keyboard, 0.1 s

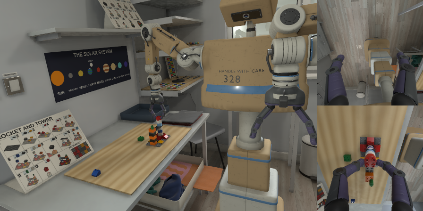R -45 433 1274, 0 100 0, 89 0 -45, 25, tips 0 -21 146, 0 21 146. L 319 282 556, 0 100 0, -88 0 47, 126, tips 0 75 146, 0 -74 147. Base. Camera 591, -3 27 96, 100 10 0

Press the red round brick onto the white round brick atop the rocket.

R> r2 x15
